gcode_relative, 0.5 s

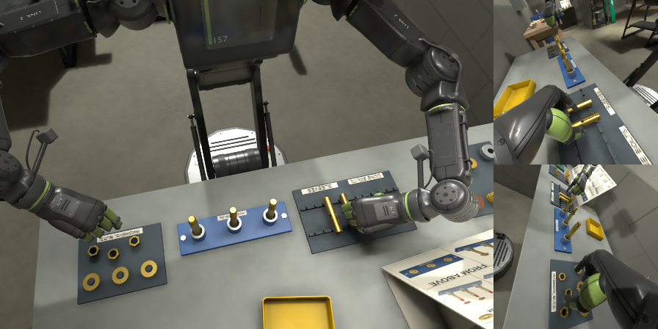R 416 -376 123, 0 0 -100, 50 87 0, 34, tips 15 13 124, 15 80 126, 6 43 74, -10 40 66, -21 39 60. L 491 189 68, -34 1 -94, 1 100 0, 19, tips 15 -23 125, 15 -70 125, 7 -44 74, -10 -40 66, -21 -39 59. Base. Camera 693 -129 786, -46 12 -88, 23 97 1

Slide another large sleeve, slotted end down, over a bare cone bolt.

T1 G91 G1 X-0.3 Y-0.1 Z0.1 A0.0 B0.0 C0.0 S33.6
T2 G91 G1 X1.3 Y1.9 Z-33.3 A0.0 B0.0 C0.0 S19.1
